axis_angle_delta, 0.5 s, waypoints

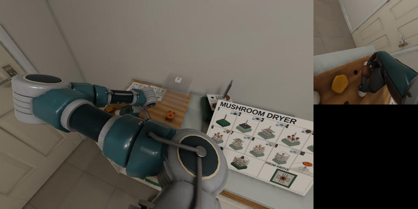R 365 -387 78, 14 -20 -97, 83 56 0, 22, tips 17 21 107, 17 72 108, 6 44 66, -10 41 58, -21 40 53. Base. Head -68 45. Camera 84 -79 614, 26 -65 -71, -93 -37 0

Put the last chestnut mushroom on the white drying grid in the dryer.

position: 0.9 -3.6 2.3; rotation: -0.03 0.00 -1.00 9.4; gripper: 1.8; thumb: 0.0 0.2 -0.1; index: 0.0 -0.3 -0.1; middle: 0.0 0.0 0.1; ring: 0.0 0.1 0.1; little: 0.0 0.0 0.1
base: 0.0 0.0 0.0
